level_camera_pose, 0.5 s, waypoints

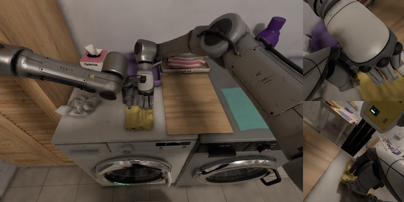R -12 507 422, 0 99 -15, 1 -15 -99, 20, tips 16 33 134, 25 69 135, 7 68 135, -11 69 131. L -97 507 423, 0 95 -31, 1 -31 -95, 15, tips 16 -35 134, 25 -66 136, 6 -66 135, -11 -67 131. Base. Head 0 49. Camera 549, 0 76 66, 100 0 0
R497627356500599485501485401020t500500500i500500500m500500500r500500500 L476627356500595469501469405015t500500500i500500500m500500500r500500500 B500500500 E500500

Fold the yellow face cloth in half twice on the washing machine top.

R498618356500600490501490400040t499490500i500510500m500510500r500510500 L475618356500598479501479402038t498513500i500487500m500487500r500487500
